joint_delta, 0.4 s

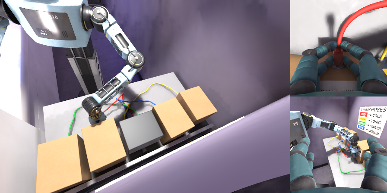R joints 16 35 18 124 -53 89 -126, 353 -166 1307, -4 100 -7, 100 4 -2, 112, tips 19 -66 131, 19 66 131, -19 66 131, -19 -66 131. L joints 61 47 -81 92 65 -76 -21, 498 229 909, 7 3 -100, -38 93 0, 5, tips 19 11 132, 19 -11 131, -19 -16 131, -19 15 130. Torso joints 811. Base. Camera 758 386 1689, -51 13 -85, 4 99 13

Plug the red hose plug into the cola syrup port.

R501500499499500500500500 L499500499502499501502570t500534499i500466499m500471500r500530500 B500500500
